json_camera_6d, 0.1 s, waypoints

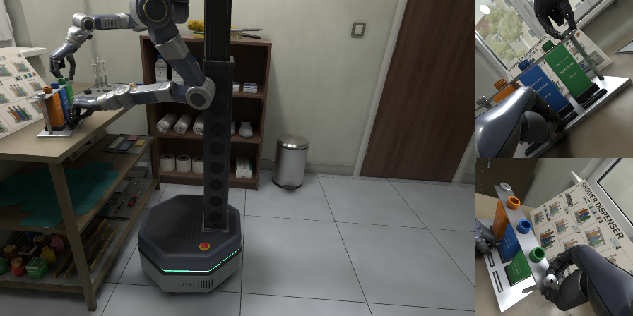R -717 -339 1212, -5 89 45, -71 29 -64, 16, tips 15 30 124, 25 61 125, 7 61 124, -10 41 60, -21 40 54. L -637 -156 1155, -62 70 35, 79 55 28, 0, tips 12 -48 121, 21 -49 125, 4 -53 127, -12 -47 121, -28 -49 110. Base. Camera 1199, 5 -89 -45
{"right": {"position": [-0.717, -0.339, 1.212], "rotation": [0.703, 0.353, -0.618, -0.710, 0.287, -0.643], "gripper": 0.016, "thumb": [0.015, 0.030, 0.124], "index": [0.025, 0.061, 0.125], "middle": [0.007, 0.061, 0.124], "ring": [-0.010, 0.041, 0.060], "little": [-0.021, 0.040, 0.054]}, "left": {"position": [-0.637, -0.156, 1.155], "rotation": [-0.004, -0.452, 0.892, 0.787, 0.548, 0.281], "gripper": 0.000, "thumb": [0.012, -0.048, 0.121], "index": [0.021, -0.049, 0.125], "middle": [0.004, -0.053, 0.127], "ring": [-0.012, -0.047, 0.121], "little": [-0.028, -0.049, 0.110]}, "base": [0.000, 0.000, 0.000]}

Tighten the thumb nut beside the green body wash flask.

{"right": {"position": [-0.718, -0.339, 1.212], "rotation": [0.262, 0.447, -0.855, -0.964, 0.075, -0.256], "gripper": 0.002, "thumb": [0.018, 0.048, 0.119], "index": [0.022, 0.051, 0.122], "middle": [0.006, 0.055, 0.123], "ring": [-0.010, 0.041, 0.057], "little": [-0.021, 0.041, 0.052]}, "left": {"position": [-0.638, -0.152, 1.156], "rotation": [-0.004, -0.452, 0.892, 0.791, 0.544, 0.279], "gripper": 0.000, "thumb": [0.016, -0.047, 0.122], "index": [0.020, -0.043, 0.123], "middle": [0.004, -0.047, 0.124], "ring": [-0.012, -0.047, 0.122], "little": [-0.028, -0.049, 0.110]}, "base": [0.001, 0.000, 0.000]}
